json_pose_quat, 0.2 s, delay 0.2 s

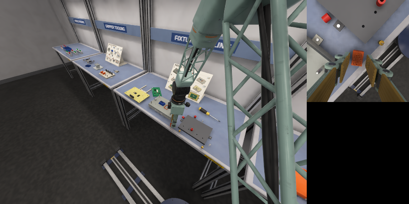R 568 315 905, 0 -1 -100, -95 -31 0, 44. Camera 55 246 1590, 66 32 -68, 43 -90 0
{"arm": {"position": [0.568, 0.315, 0.905], "rotation": [0.003, 0.810, -0.586, 0.002], "gripper": 0.044}}

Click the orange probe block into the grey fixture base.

{"arm": {"position": [0.568, 0.315, 0.891], "rotation": [0.000, 0.810, -0.586, 0.002]}}
